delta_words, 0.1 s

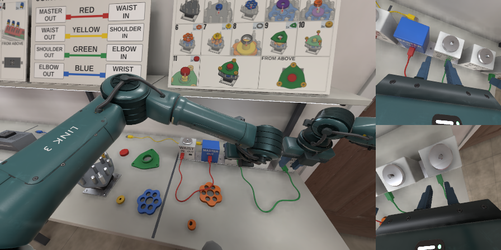R 359 356 304, 8 97 23, 96 -1 -27, 31. L 171 341 333, 3 80 60, 100 -1 -5, 36. Base. Camera 438, 0 53 85, 100 0 0

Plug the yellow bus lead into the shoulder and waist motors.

R left 15 up 17 near 2 tipaway 5 cw 8 tipright 2 open 7 L left 39 up 22 tipaway 1 ccw 8 tipright 1 open 2 B500500500
